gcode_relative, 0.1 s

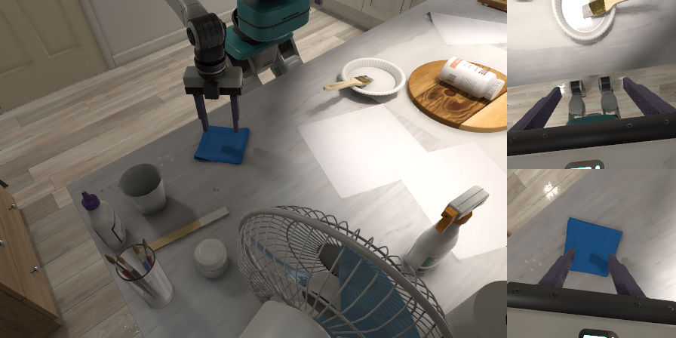R 480 -553 66, 0 0 -100, 68 74 0, 70. L 371 -40 223, 0 0 -100, 0 -100 0, 128. Camera 1054 -862 658, -52 37 -77, 61 79 -4

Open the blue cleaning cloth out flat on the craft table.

T1 G91 G1 X0.1 Y-1.1 Z-6.8 A0.0 B0.0 C-1.0 S69.6
